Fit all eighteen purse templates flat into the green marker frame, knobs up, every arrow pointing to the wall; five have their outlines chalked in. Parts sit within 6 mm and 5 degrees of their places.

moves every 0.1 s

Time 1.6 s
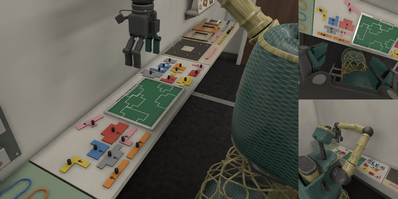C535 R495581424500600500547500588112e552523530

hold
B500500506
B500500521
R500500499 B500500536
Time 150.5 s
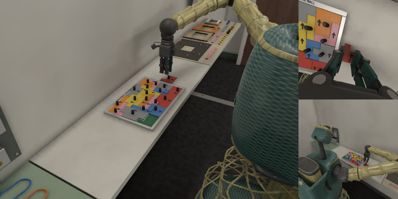C535 R522649539500600499547501588028e618565606

R505512515
R502509505
R500504501
hold
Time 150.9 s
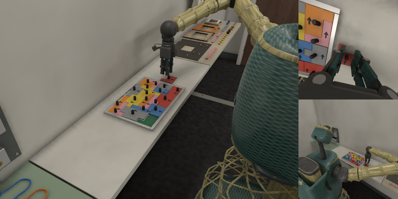C535 R523652541500600500547500588028e621568607

hold
hold
R500507499
R500513499500499500496
R500514499
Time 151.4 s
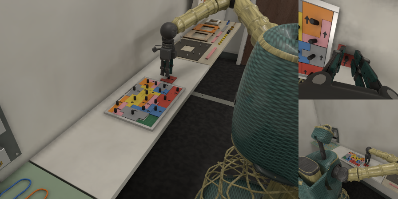C535 R523655541500600500547500588027e620569607

R500511499
R500506499
hold
hold
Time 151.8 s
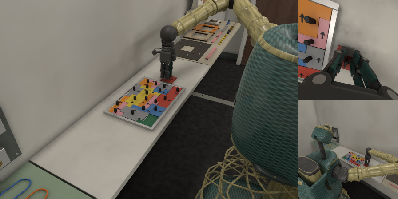C535 R523658541500600500546500589024e619570607

R500499500501500500483
hold
R500500499
hold
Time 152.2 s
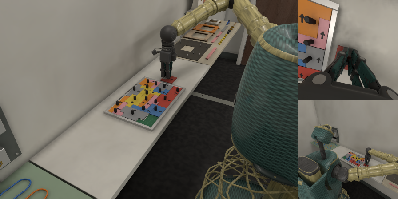C535 R523658541500600500546500589012e619569607

R500495499
R500487500
R499477495
R496469487
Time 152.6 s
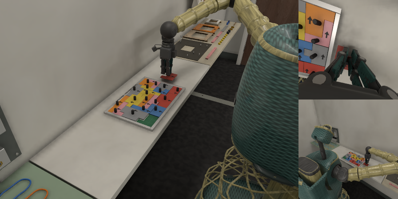C535 R523651540500600500546500589012e620567607

R492471474
R487482459e466480488
R484492449e454481484
R483497446
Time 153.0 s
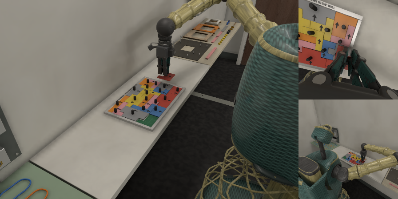C535 R517644522500600501546499589012e606558601

R483499446
R483500446
R483501446
R483500446499501500500
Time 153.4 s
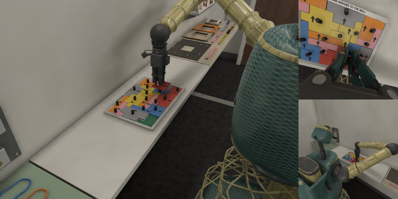C535 R510644498501600501547499588012e584550590

R483500446
R483500446e454494468
R483500446
R483500446
